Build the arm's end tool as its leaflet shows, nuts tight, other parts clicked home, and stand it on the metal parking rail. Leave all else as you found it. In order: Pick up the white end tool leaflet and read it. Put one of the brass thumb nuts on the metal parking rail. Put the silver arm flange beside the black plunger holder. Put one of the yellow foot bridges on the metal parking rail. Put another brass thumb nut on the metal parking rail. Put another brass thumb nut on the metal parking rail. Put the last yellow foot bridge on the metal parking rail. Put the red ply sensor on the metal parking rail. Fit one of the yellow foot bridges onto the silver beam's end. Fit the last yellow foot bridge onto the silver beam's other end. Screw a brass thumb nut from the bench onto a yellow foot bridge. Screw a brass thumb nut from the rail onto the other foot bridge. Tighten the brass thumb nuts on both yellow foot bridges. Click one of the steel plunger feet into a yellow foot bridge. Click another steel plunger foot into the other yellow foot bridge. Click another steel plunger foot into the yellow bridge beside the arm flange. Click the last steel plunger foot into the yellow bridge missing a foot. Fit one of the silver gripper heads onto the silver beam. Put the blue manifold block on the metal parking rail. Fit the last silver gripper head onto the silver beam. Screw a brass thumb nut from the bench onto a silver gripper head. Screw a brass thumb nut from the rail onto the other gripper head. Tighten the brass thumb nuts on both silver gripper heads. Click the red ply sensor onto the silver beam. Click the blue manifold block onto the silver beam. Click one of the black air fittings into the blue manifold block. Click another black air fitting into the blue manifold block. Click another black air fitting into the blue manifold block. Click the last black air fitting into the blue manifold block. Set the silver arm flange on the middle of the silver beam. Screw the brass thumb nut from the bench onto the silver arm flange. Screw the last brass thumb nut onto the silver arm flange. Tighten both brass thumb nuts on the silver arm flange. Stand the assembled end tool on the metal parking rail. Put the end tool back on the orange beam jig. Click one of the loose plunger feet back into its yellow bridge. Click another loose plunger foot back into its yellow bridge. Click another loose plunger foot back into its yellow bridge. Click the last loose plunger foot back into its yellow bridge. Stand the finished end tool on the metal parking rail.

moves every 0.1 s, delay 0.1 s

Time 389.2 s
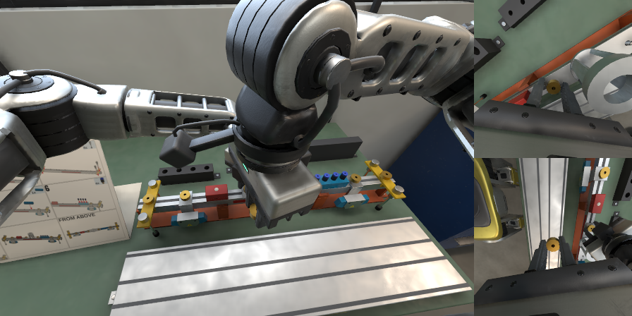C546 R509566288500600501463499593023e574524316 L509603324500600500584500446033e441534305 E493546

L500500500500443500500
L500500500500443500500
L500500499500443500500
L500500499500443500500
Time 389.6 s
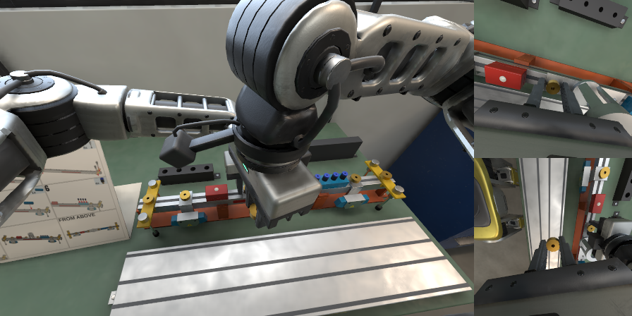C546 R509566288500600501463499593023e574524316 L509603324500600500596500527033e441534305 E493546

L500500500500443500500
L500500500500443500500
L500500500500443500500
L500500500500443500500
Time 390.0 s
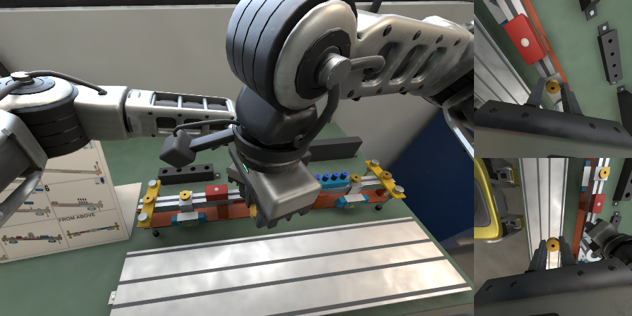C546 R509566288500600501463499593023e574524316 L509603324500600500544500590033e441534305 E493546

L500501500500442500500e500497500
L500501500500442500500
L500500500500443500500
L500499500500443500500
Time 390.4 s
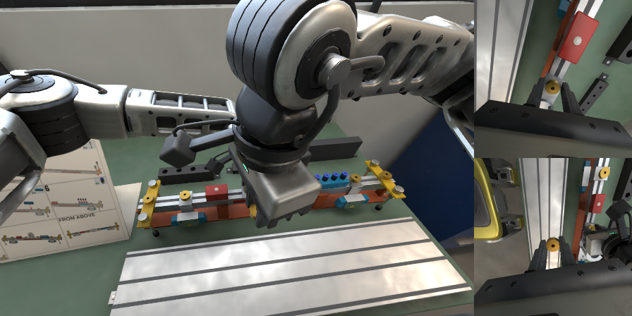C546 R509566288500600501463499593023e574524316 L509604324500600500461500592033e441534305 E493546

L500500500500443500500
L500500500500443500500
L500500500500443500500
L500500500500443500500
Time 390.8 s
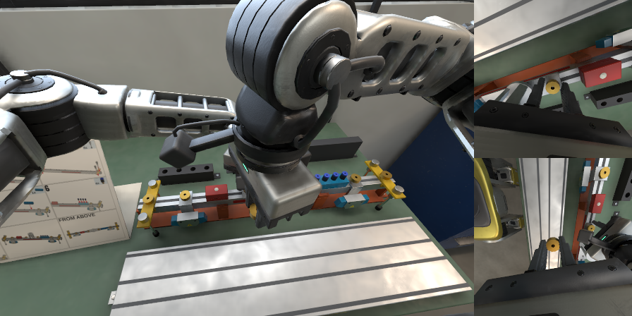C546 R509566288500600501463499593023e574524316 L509604324500600500409500542033e441534305 E493546

L500500500500443500500
L500500500500443500500
L500500500500443500500
L500500500500443500500
